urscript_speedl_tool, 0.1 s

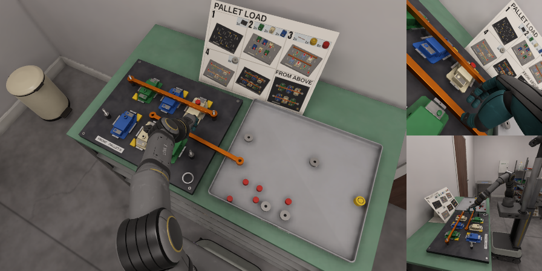R -99 791 403, 0 100 0, 51 0 86, 18, tips 13 24 104, 20 55 106, 6 55 105. Base. Camera 869, -6 90 44, 100 7 0

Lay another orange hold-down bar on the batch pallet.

speedl(in_tool([-0.014, 0.002, 0.012, 0.00, 0.00, 0.00]), a=5)
rq_move(197)
set_thumb([0.000, 0.000, 0.000])
set_index([0.000, 0.000, 0.000])
set_middle([0.000, 0.000, 0.000])
set_base([0.000, 0.000, 0.00])
